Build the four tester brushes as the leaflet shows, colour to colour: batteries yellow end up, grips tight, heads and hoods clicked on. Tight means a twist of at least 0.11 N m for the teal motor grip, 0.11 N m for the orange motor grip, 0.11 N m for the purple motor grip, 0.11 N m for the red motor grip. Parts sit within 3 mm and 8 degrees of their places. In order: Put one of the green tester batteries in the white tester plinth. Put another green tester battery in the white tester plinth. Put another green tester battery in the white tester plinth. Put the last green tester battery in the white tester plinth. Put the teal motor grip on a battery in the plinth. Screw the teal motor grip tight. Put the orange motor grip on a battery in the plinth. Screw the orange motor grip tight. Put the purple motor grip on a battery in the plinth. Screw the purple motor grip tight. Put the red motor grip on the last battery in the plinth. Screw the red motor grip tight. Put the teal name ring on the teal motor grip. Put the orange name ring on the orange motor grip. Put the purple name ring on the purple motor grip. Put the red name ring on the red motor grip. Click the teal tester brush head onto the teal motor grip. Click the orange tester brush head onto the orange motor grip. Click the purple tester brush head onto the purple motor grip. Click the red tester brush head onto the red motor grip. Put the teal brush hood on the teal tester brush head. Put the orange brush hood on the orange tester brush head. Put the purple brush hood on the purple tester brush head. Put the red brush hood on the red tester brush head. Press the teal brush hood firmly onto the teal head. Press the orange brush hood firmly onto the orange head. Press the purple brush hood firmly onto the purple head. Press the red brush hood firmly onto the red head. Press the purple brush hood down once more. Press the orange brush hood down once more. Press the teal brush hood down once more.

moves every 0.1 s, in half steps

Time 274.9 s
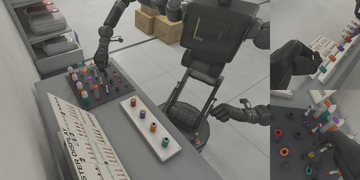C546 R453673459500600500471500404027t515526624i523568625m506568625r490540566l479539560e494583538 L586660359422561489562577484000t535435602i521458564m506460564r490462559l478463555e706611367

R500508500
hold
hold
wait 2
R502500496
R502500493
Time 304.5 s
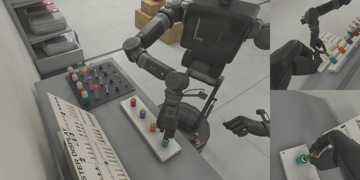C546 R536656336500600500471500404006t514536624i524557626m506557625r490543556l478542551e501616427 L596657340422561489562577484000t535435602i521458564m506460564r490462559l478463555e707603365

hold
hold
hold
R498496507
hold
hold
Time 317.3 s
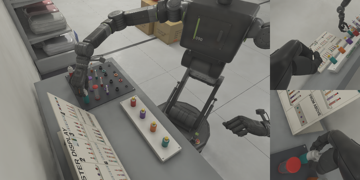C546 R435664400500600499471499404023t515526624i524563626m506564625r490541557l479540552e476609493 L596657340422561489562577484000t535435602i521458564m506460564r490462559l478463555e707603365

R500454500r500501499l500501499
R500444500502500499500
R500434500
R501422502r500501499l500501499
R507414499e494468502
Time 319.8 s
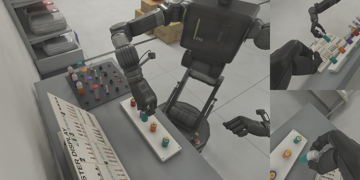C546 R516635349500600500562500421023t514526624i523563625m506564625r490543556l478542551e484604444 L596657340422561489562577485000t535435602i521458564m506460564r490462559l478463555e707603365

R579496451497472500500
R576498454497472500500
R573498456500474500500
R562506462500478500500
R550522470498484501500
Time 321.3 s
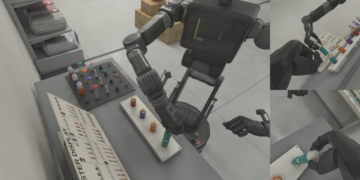C546 R538645336500600500580500440023t514526624i523563625m506565625r490543556l478542551e502608424 L596657340422561489562577485000t535435602i521458564m506460564r490462559l478463555e707603365

hold
R501496504
hold
R498496504
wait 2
R500500503
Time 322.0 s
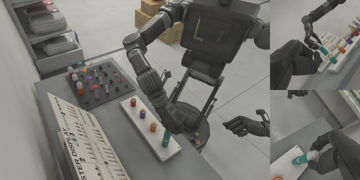C546 R538645336500600500580500440023t514526624i523563625m506564625r490543556l478542551e501608424 L596657340422561489562577485000t535435602i521458564m506460564r490462559l478463555e707603365

R501504504e499496498
R501506504
R500506503
R500510503500500503500
R500510503
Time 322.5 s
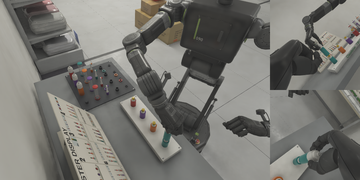C546 R538647336500600500580500440023t514526624i523563625m506564625r490543556l478542551e501608424 L596657340422561489562577485000t535435602i521458564m506460564r490462559l478463555e707603365

R503508503
R501508502
R500506503
R500504503t503516496m500493497
hold
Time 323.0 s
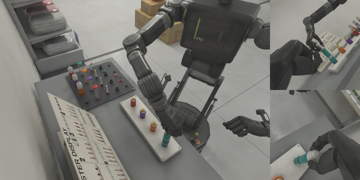C546 R538650336499600500580501440023t514526624i523563625m506564625r490543556l478542551e502609425 L596657340422561489562577485000t535435602i521458564m506460564r490462559l478463555e707603365

hold
hold
R500498503
R500500503
R500502503
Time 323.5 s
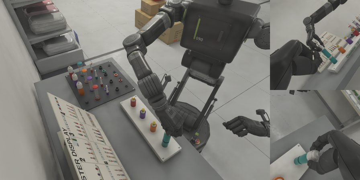C546 R538650336499600500580501440023t515526624i523563625m506564625r490543556l478542551e502610425 L596657340422561489562577485000t535435602i521458564m506460564r490462559l478463555e707603365

R498502501
hold
hold
R500498503
hold
hold
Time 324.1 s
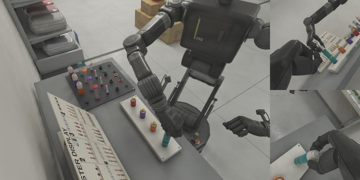C546 R538651336499600500580501440023t515526624i524563626m507564625r490543556l478542551e502610424 L596657340422561489562577485000t535435602i521458564m506460564r490462559l478463555e707603365

R500496503
R500498503
R500500503
hold
R500502503
R500504503
hold
Rt500516496i499492498
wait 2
R500502503500508500500
R500502503500516500500
R500502503500526500500
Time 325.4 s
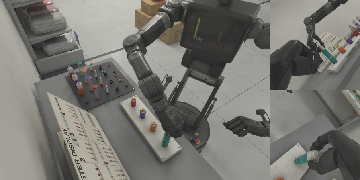C546 R538651336499600500577501436023t514526624i524563626m507564625r490543556l478542551e501610425 L596657340421561489562577485000t535435602i521458564m506460564r490462559l478463555e707603365

R500502503500534500500
R500502503500536500500
R500504503500538500500
R500504503500538500500t503516496e486494511
R500502503500538500500
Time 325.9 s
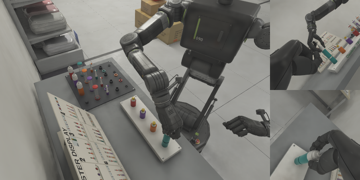C546 R538651336499600500553501415023t513526624i524563626m507565625r490543556l478542551e497610429 L596657340422561489562577484000t535435602i521458564m506460564r490462559l478463555e707603365

R498502501500538500500
R498502501500538500500
R498502501500538500500
R498502501500538500500
R498502501500538500500t504516496
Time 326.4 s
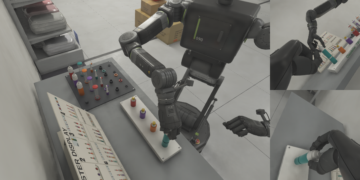C546 R537651336499600500522501402023t513526624i524563626m507565625r490543556l478542551e496610430 L596657340421561489562577484000t535435602i521458564m506460564r490462559l478463555e707603365

R498502501500538500500
R500502503500538500500
R500502503500538500500
R500502503500538500500
R498502501500538500500e513498484
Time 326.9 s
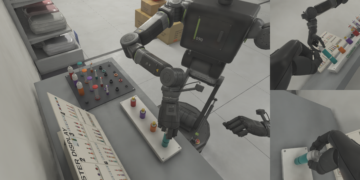C546 R537651336500600500488500401023t514526624i524563626m507565625r490543556l478542551e498611428 L596657340422561489562577485000t535435602i521458564m506460564r490462559l478463555e707603365

R500502503501530502500
R500502503501522502500
R500502503500512500500
hold
R500502503
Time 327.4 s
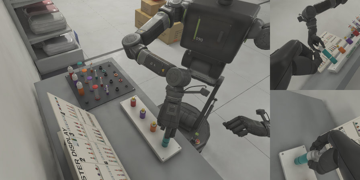C546 R537651336499600501471500404023t514526624i524563626m507565625r490543556l478542551e500610426 L596657340422561489562577484000t535435602i521458564m506460564r490462559l478463555e707603365

hold
R500502503500502500500
R500502503500508500500
R500502503500516500500
R501502502500526500500
R500502503500534500500
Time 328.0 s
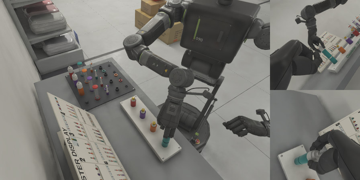C546 R536651336500600500458500409023t514526624i524563626m507565625r490543556l478542551e501611425 L596657340422561489562577484000t535435602i521458564m506460564r490462559l478463555e707603365

R500502503500540500500
R500502503501540502500
R500502503501540502500
R500502503500538500500e528496477
R500502503500538500500
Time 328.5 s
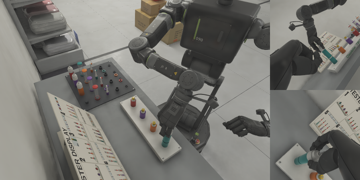C546 R536651337500600501430500429023t515526624i524563626m507565625r490543556l478542551e508611420 L596657340421561489562577484000t535435602i521458564m506460564r490462559l478463555e707603365

R498502501500540500500
R498502501500540500500
R500502503500540500500e529490476
R500502503500540500500e527478476
R498502501502538499500e528472477
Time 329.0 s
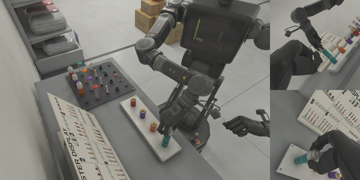C546 R536651337500600501409500458023t515526624i524563626m507565625r490543556l478542551e515609414 L596657340422561489562577485000t535435602i521458564m506460564r490462559l478463555e707603365

R500502503502538499500e531474478
R500502503500540500500e534476478
R500502503500540500500e534478478
R500502503500536500500e535478479
R500502503500530500500e530482483
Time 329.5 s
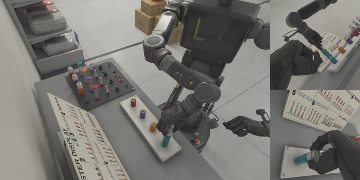C546 R536651337500600501401500490023t515526624i524563626m507565625r490543556l478542551e522602409 L596657340421561489562577484000t535435602i521458564m506460564r490462559l478463555e707603365

R500502503500522500500e525488487
R500502503500512500500e516496492
Re509500495
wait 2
Rt502512497i499493498m500495499
Rt501504499i500498499m500498499
Rt500499500i500501500m500501500
Rt500499500i500501500m500501500
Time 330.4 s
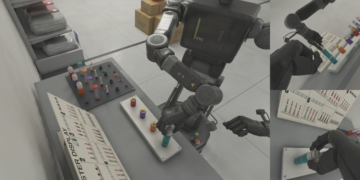C546 R536651338500600501400500498025t515525624i524564626m507566625r490543556l478542551e525601408 L596657340421561489562577484000t535435602i521458564m506460564r490462559l478463555e707603365

Rt500498500i499502500m500502500
Rt500498500i500502500m500502500
Rt500495500i500507500m500506500r500499501l500499501
R500498503500500500500t500494500i500510500m500508500r500500503l501497503
Rt500496500r500499504l500499504
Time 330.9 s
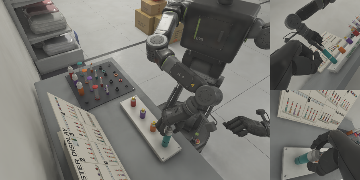C546 R536652338500600501400500498037t515520624i524571626m507572625r490542557l478540552e525601408 L596657340422561489562577485000t535435602i521458564m506460564r490462559l478463555e707603365

Rr501497504l500499503
Ri500501500r500498505l501500505
Rr500499505
Rl501500504
R500496503498490501500r500500502l500500502
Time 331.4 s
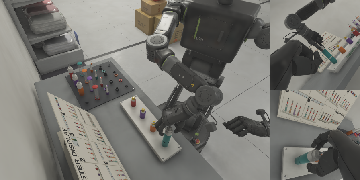C546 R536652338500600501400500498042t514518624i524576626m507575625r490540565l479539558e525601408 L596657340422561489562577485000t535435602i521458564m506460564r490462559l478463555e707603365

R499494506498476501500
R498494504498462501500r500500501
R497496503499450498500
R498496501499428498500e436488532
R498496501500408500500e423486545
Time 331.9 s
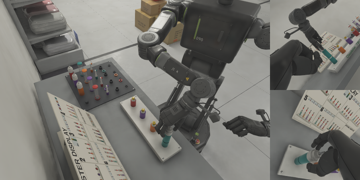C546 R536651337500600500409500459042t514518624i524576626m507575625r490540566l479539559e514600413 L596657340421561489562577485000t535435602i521458564m506460564r490462559l478463555e707603365

R500498503500398500500e424488552
R501498504500398500500e429494555
R501498504499396498500e438496553
R503498503499398498500e448500547
R501496502499404498500e463498538
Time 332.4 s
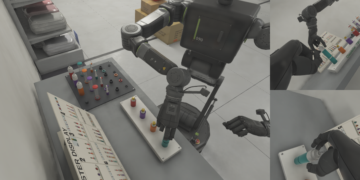C546 R536651336499600500478500402042t514518624i524576626m507575625r490540566l479539559e496598426 L596657340422561489562577484000t535435602i521458564m506460564r490462559l478463555e707603365

R500498503499412498500e478492523
R498496501499418498500
R498498501499420498500
R500498500500422497500
R498496501500420497500
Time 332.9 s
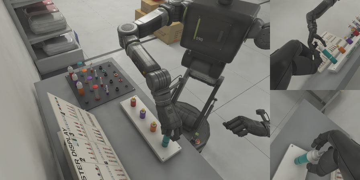C546 R537651336500600500551500414042t514518624i524575626m507575625r490540566l479539559e494599429 L596657340422561489562577485000t535435602i521458564m506460564r490462559l478463555e707603365

R500498503500416500500
R500498503500418500500
R501498502499432498500
R500498503497452500500
R500498503498476501500
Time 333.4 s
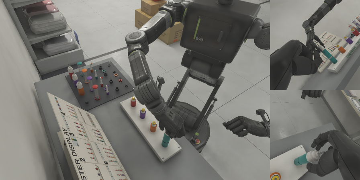C546 R538651336501600500592499460042t514518624i524576626m507575625r490540566l479539559e505603420 L596657340422561489562577485000t535435602i521458564m506460564r490462559l478463555e707603365

R498496504
hold
Rt501505500i500494499m500495500
hold
Ri500495500m500495500
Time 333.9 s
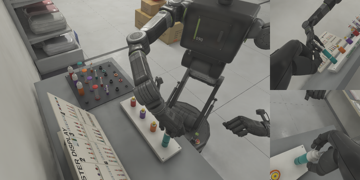C546 R538651336500600500593500463035t515522624i524571625m507572625r490540566l479539559e505603419 L596657340422561489562577485000t535435602i521458564m506460564r490462559l478463555e707603365

Rt500504500i500496500m500495500
Ri500496500m500495500
R500498503t500504500i500495500m500495500
Rt500499500i500496500m500495500
Ri500496500m499500500
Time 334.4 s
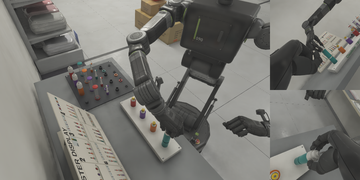C546 R538651336500600500593500463026t515524625i524565625m507566626r490540566l479539559e505603419 L596657340422561489562577485000t535435602i521458564m506460564r490462559l478463555e707603365

R500498503500508500500t500502500i499500500m500499500
R498500501500524500500t500510498i499497499m500496498r500500499l500500499
R497500503500544500500t501513497i499496499m500494498r500500497l501500497e464494529
R497498503500564500500
R498498501500576500500i499494499r500500497l501500497
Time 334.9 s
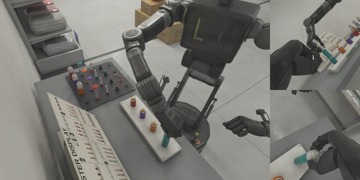C546 R538651336500600500578500438024t515526624i524564625m506565625r490540564l479539557e499602425 L596657340422561489562577485000t535435602i521458564m506460564r490462559l478463555e707603365

R498498501499580498500t501512498i499493498m499493498r500500497
R498498501499578498500t501514497i499492498l500500498
R498498501500578500500t501515496i499492497m500492497r500500497l500500498e489488509
R498498501500580500500l500500498
R498498501500582500500r500501497l500501498
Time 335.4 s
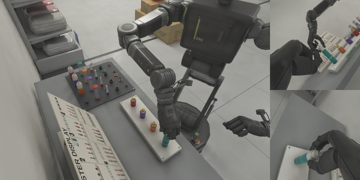C546 R537651336500600500519500402022t515526624i524563625m506564625r490540560l479539554e494598429 L596657340422561489562577485000t535435602i521458564m506460564r490462559l478463555e707603365

R498498501500584500500l500501498
R500498503500584500500
R500498503500584500500t502515496r500501498l500501499
R500498503500584500500e547500456
R500498503500586500500e556498452
